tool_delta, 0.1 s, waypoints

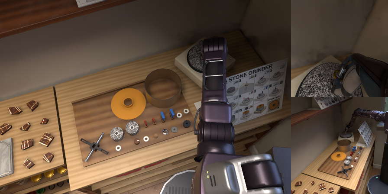R 268 1005 821, -32 91 26, 58 -2 81, 15, tips 14 20 91, 15 57 92, 6 37 53, -8 36 47, -19 36 43. Base. Camera 1156, -6 88 47, 100 7 0

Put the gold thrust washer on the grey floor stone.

R495499512500500500486t500503498i501492497m500500500r500498501l500500500 B500500500
